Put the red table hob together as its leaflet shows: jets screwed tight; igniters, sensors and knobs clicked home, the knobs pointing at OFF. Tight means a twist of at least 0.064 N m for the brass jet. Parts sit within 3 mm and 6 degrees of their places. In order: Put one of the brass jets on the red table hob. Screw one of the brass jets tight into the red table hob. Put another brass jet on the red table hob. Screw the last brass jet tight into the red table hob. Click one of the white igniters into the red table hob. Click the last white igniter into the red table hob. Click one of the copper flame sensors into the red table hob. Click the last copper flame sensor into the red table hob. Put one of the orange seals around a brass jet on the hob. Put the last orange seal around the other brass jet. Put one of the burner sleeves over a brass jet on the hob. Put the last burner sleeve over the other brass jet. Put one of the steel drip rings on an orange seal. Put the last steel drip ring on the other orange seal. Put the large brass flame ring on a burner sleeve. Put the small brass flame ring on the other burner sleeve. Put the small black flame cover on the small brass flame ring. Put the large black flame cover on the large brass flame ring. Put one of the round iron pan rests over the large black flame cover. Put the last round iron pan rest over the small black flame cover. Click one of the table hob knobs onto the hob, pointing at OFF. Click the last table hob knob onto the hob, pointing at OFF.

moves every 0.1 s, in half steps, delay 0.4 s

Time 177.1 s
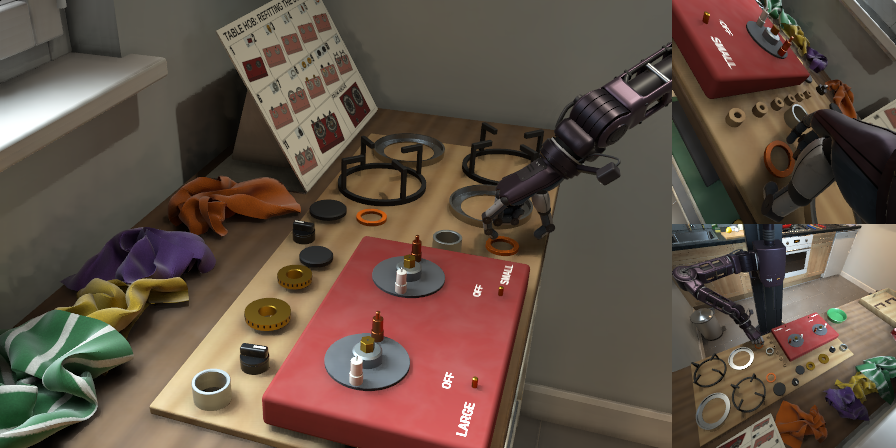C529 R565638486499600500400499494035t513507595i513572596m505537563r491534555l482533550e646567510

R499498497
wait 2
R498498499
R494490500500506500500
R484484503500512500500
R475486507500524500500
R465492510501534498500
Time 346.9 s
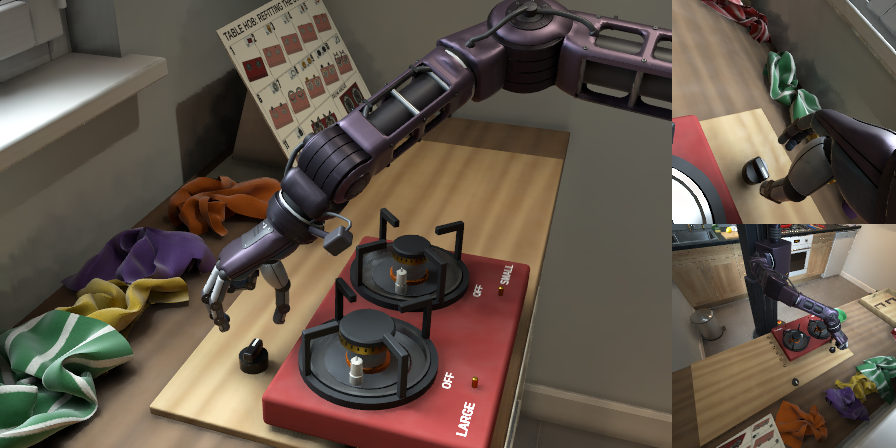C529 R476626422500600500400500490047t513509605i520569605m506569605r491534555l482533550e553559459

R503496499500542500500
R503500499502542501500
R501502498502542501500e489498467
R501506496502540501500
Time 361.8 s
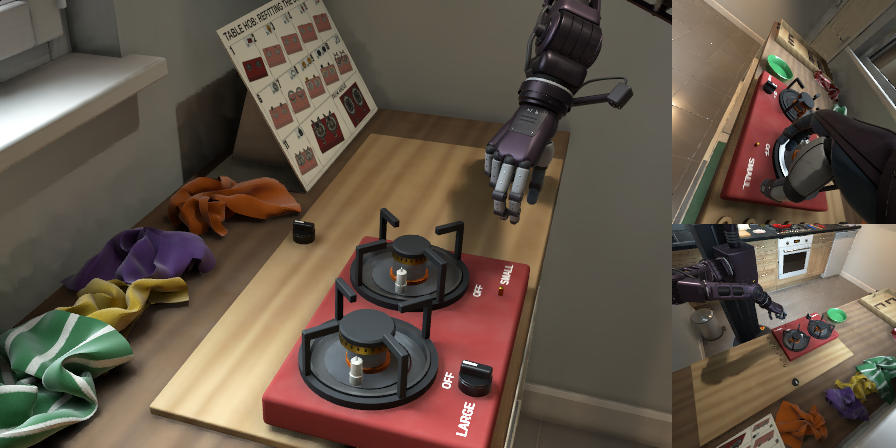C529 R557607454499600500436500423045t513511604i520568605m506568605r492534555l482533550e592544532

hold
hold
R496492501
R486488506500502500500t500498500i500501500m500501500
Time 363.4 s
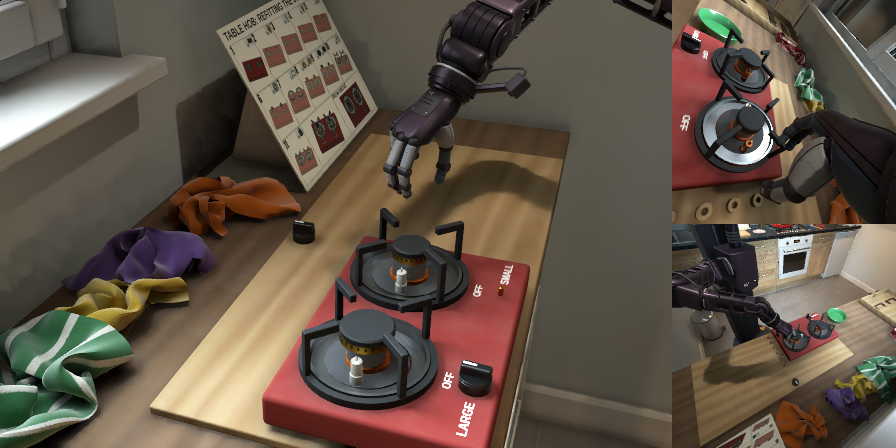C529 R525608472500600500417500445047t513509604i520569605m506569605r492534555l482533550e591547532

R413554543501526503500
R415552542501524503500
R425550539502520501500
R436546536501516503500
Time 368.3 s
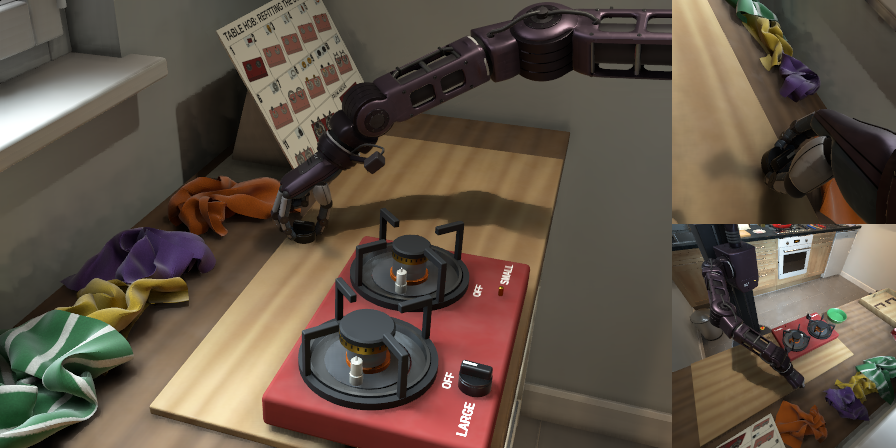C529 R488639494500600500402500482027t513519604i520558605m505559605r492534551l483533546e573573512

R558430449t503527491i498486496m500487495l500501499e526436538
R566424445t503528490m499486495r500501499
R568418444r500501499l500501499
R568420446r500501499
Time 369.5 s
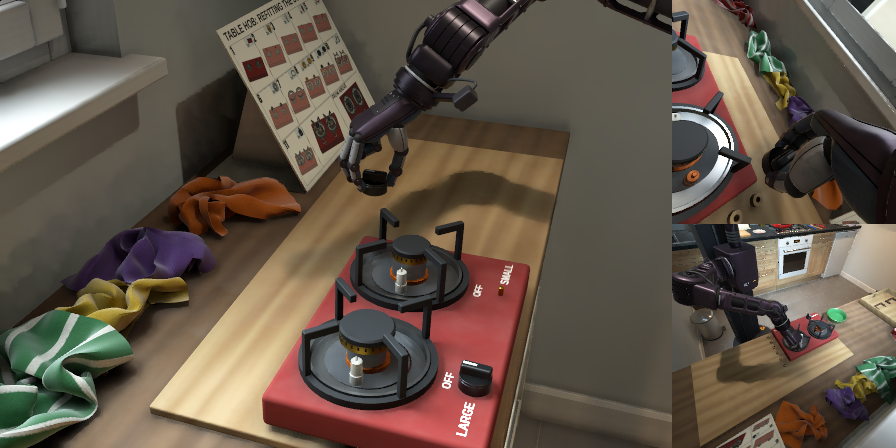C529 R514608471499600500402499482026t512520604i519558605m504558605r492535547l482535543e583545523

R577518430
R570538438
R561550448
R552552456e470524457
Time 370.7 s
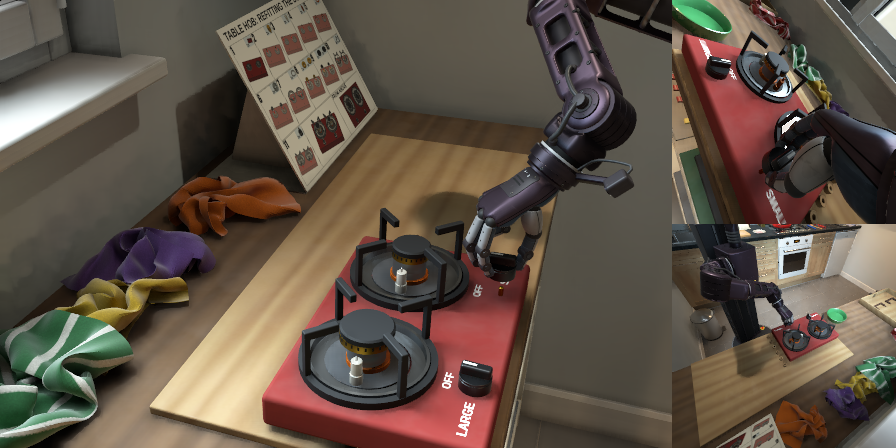C529 R550621441500600500402500482026t512520604i519558605m504558605r492535547l482535543e573547506

R505506497500510500500
R503508499
R501510498
R503512499
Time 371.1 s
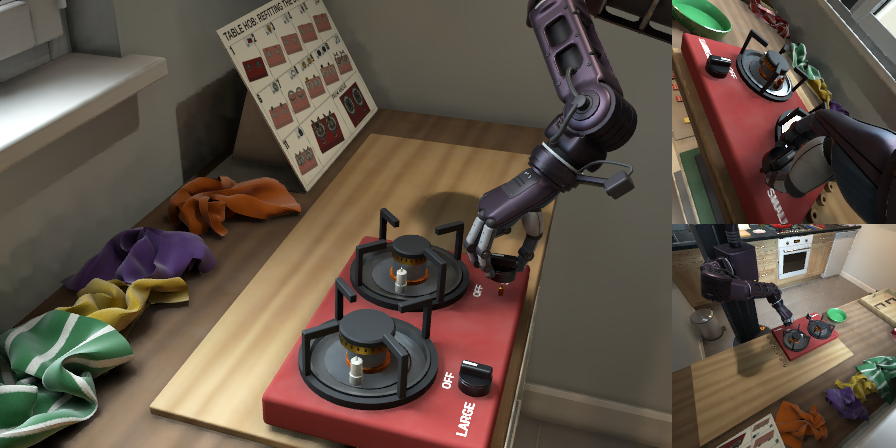C529 R550621441500600500401500483026t512520604i520558605m504558605r492536547l482535543e573547506

R503512497
R503512499
R501510498
R501510498
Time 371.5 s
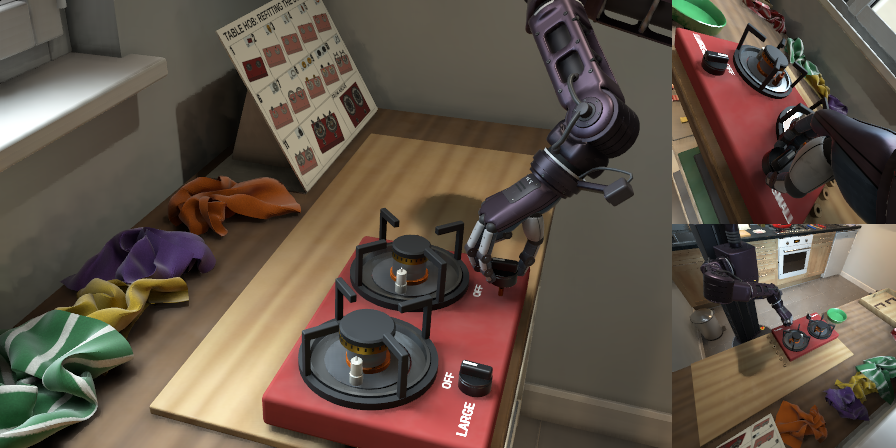C529 R550623441500600500401500487026t511520604i520558605m504559605r492536547l482535543e572548505

R501512498
R503512499
R503510499
R503510499
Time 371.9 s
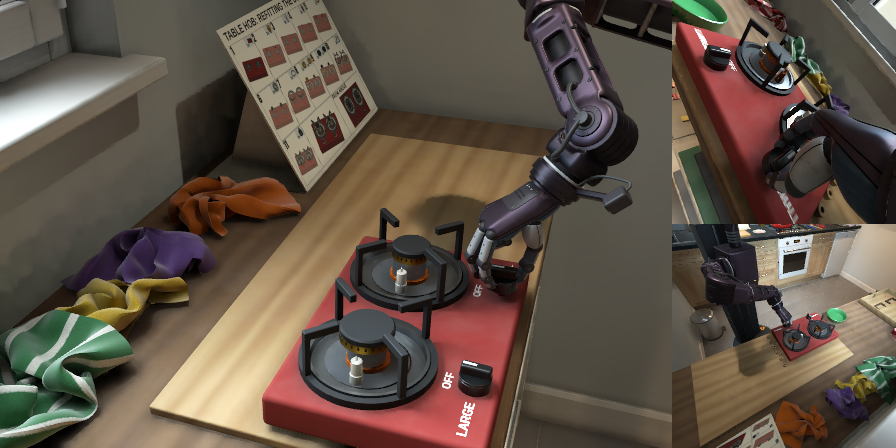C529 R551625441500600500401500487026t511520604i520558605m504559605r492536547l482535543e572550505

R503510499
R503510499
R503512499
hold
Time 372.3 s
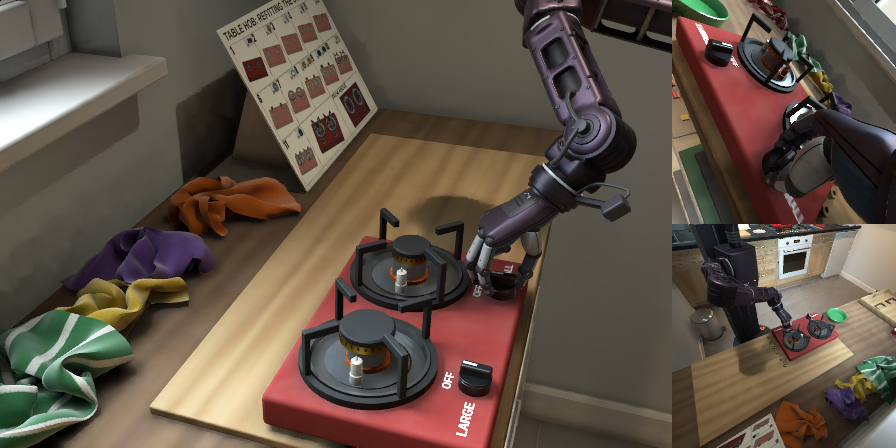C529 R551627441500600500401500487026t511520604i520558605m504559605r492536547l482535543e571552505

hold
R503506499t503521494i498489497m500489496
R503504499t501507499i499496499m500496499
R503502499t500499500i500501500m500501500
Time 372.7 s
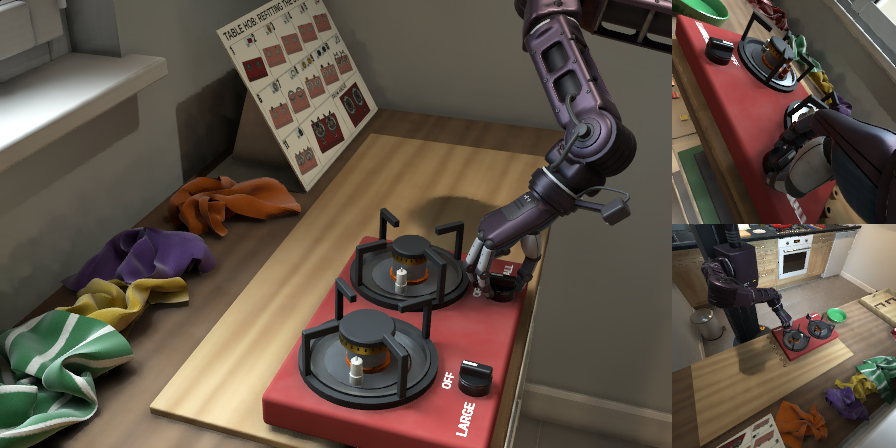C529 R551628441499600500401499487026t511520604i520558605m504559605r492536547l482535543e571553505

R502500501t500497500i500503500m500503500
R504488501t500495500i500505500m500505500e504484501
R503472499t500498500i500503500m500503500r500500501l500500501
R502446494t501492500i500509500m500508500l500499503
R499426489t501482500i500519500m501519500r500498505
R497412482t501477499i500523499m501525500r500499503l500498504e520436496
R497408476t501480499r500497504l500500503e521434488
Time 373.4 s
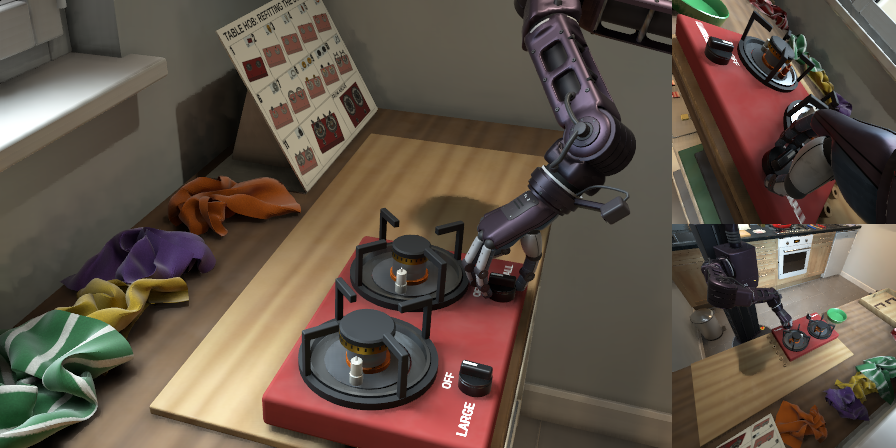C529 R551627441500600500401500487033t511516604i520561606m504562605r492536547l482535543e571552505

R496410473r500498503
R495416475i500504499l500500501
R495432482r500501503l501499502e523448488
R498450487l501499502e524448485
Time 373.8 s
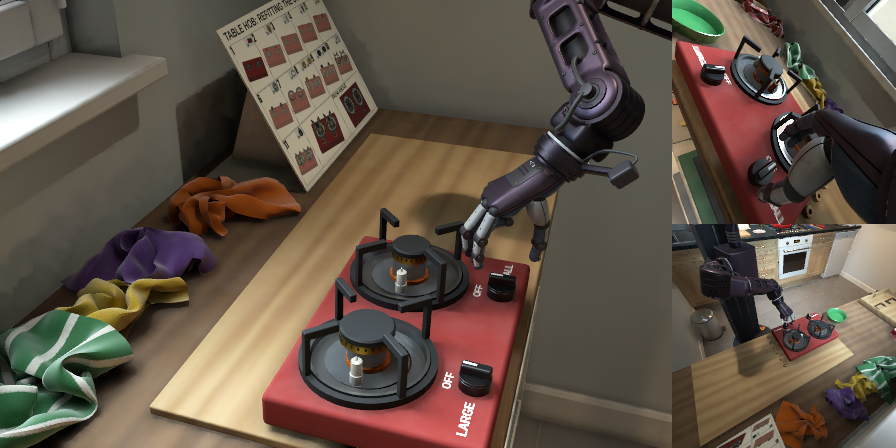C529 R550615440500600500401500487067t512500605i520579606m505580606r492535551l482534546e574543505

R499472491r500501501e516464488
hold
R501498498
hold
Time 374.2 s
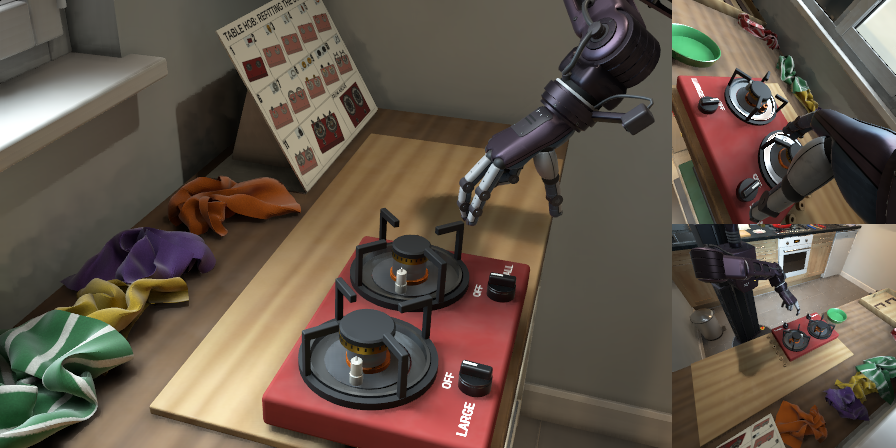C529 R549599436500600500401500487081t513489603i520588604m505589605r492533554l482533548e578532503

hold
hold
hold
hold
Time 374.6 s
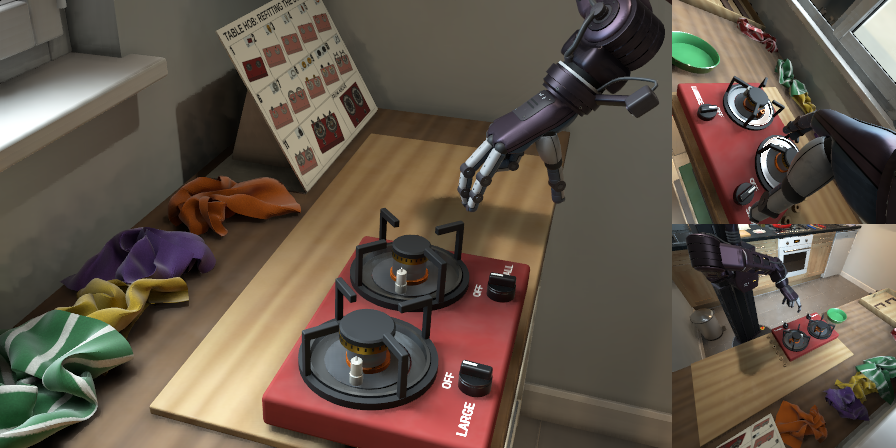C529 R549595435500600500401500487081t513489603i520589604m505589605r492534555l482533550e580527502

hold
hold
hold
hold
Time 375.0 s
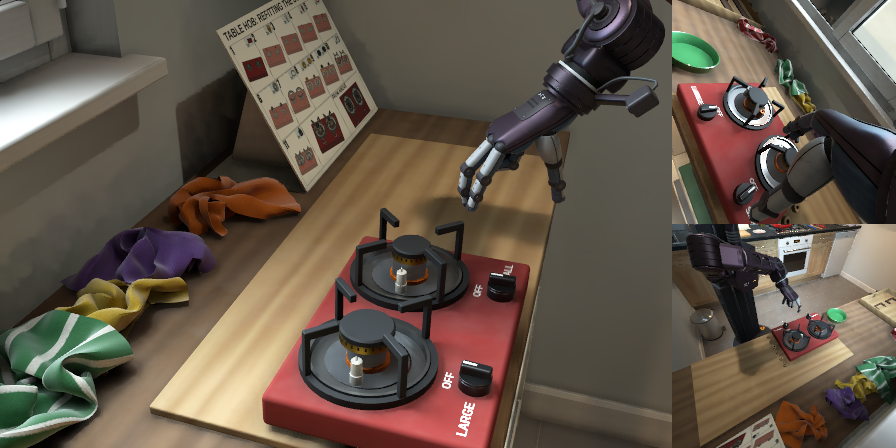C529 R549595435500600500401500487081t513489603i520589604m505589605r492534555l482533550e580527502

hold
hold
hold
hold
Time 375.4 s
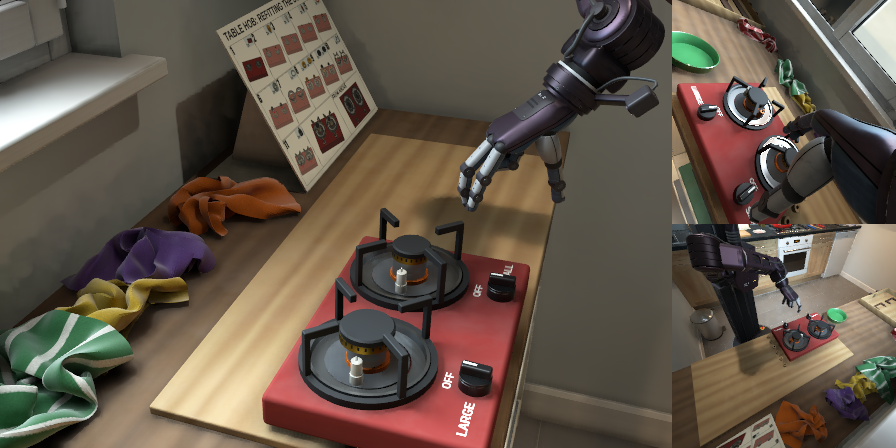C529 R549595435500600500401500487081t513489603i520589604m505589605r492534555l482533550e580527502

done
